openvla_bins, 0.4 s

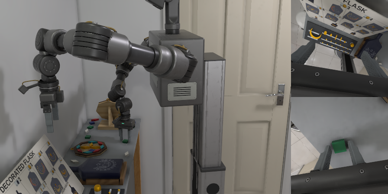R -117 244 1919, 2 96 29, -94 -8 34, 40. L -326 91 1165, 3 96 29, -10 -29 95, 110. Base. Camera 814, -3 -96 -29

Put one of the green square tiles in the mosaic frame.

128 128 128 128 128 128 54 128 128 128 128 128 128 255 128 128 128
